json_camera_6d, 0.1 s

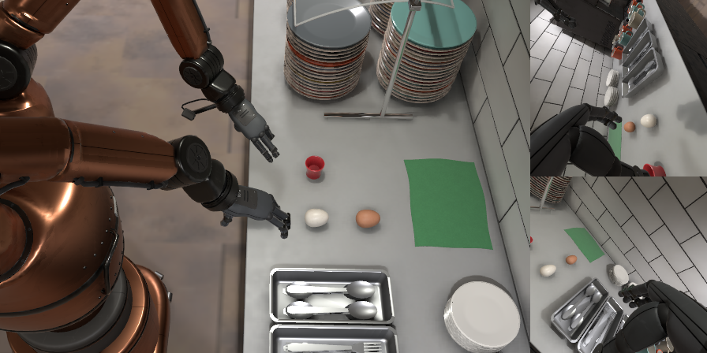R -19 78 949, -2 56 83, 100 2 1, 81, tips 13 -10 103, 18 89 104, 3 90 105, -11 90 102. L -11 -67 1206, 31 44 85, -62 -58 53, 70, tips 13 2 104, 20 -81 105, 5 -81 105, -8 -34 56. Camera 1151, 2 -56 -83
{"right": {"position": [-0.019, 0.078, 0.949], "rotation": [0.009, -0.829, 0.560, 1.000, 0.018, 0.010], "gripper": 0.081, "thumb": [0.013, -0.010, 0.103], "index": [0.018, 0.089, 0.104], "middle": [0.003, 0.090, 0.105], "ring": [-0.011, 0.090, 0.102]}, "left": {"position": [-0.011, -0.067, 1.206], "rotation": [-0.721, 0.686, -0.092, -0.621, -0.582, 0.525], "gripper": 0.070, "thumb": [0.013, 0.002, 0.104], "index": [0.020, -0.081, 0.105], "middle": [0.005, -0.081, 0.105], "ring": [-0.008, -0.034, 0.056]}}

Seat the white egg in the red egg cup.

{"right": {"position": [-0.019, 0.078, 0.949], "rotation": [0.009, -0.829, 0.559, 1.000, 0.018, 0.010], "gripper": 0.081, "thumb": [0.013, -0.010, 0.103], "index": [0.018, 0.089, 0.104], "middle": [0.003, 0.090, 0.105], "ring": [-0.011, 0.090, 0.102]}, "left": {"position": [0.012, -0.036, 1.210], "rotation": [-0.788, 0.615, 0.027, -0.494, -0.658, 0.569], "gripper": 0.070, "thumb": [0.013, 0.002, 0.104], "index": [0.020, -0.081, 0.105], "middle": [0.005, -0.081, 0.105], "ring": [-0.008, -0.034, 0.055]}}
